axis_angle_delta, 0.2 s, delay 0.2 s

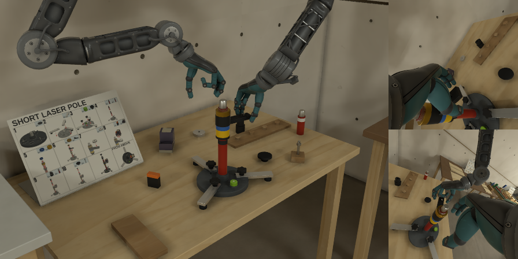R 161 -4 354, 0 0 -100, 48 88 0, 66, tips 15 6 124, 24 87 125, 7 87 125, -10 41 66. L 184 162 241, -6 -30 -95, 98 -19 0, 56, tips 15 -10 125, 24 -81 125, 7 -82 125, -10 -40 66. Base. Camera 1100 -794 805, -71 56 -42, 63 77 -2

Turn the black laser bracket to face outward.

right gripper: 6.7; thumb: 0.0 0.0 0.0; index: 0.0 0.1 0.0; middle: 0.0 0.0 0.0; ring: 0.0 0.0 0.0
left gripper: 4.3; thumb: 0.0 -0.6 0.0; index: 0.0 0.8 0.0; middle: 0.0 0.8 0.0; ring: 0.0 0.0 0.0
base: 0.0 0.0 0.0
